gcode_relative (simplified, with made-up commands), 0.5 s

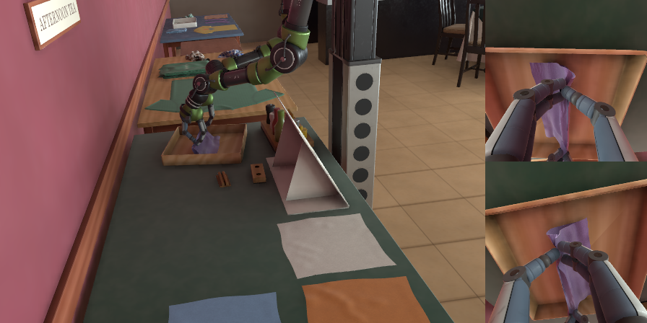R 451 -186 77, -2 0 -100, -97 26 2, 0, tips 0 -18 144, 12 -4 144, -12 -2 145. L 498 -14 78, -2 1 -100, 96 -26 -2, 0, tips 0 1 143, 12 -9 146, -12 -9 146. Base. Camera 450 1635 743, -7 -90 -42, -99 11 -7

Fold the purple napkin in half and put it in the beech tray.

T1 G91 G1 X24.0 Y-4.3 Z-20.3 A0.0 B0.0 C0.0 S0.4
T2 G91 G1 X24.4 Y-4.7 Z-19.8 A0.0 B0.0 C0.0 S0.6
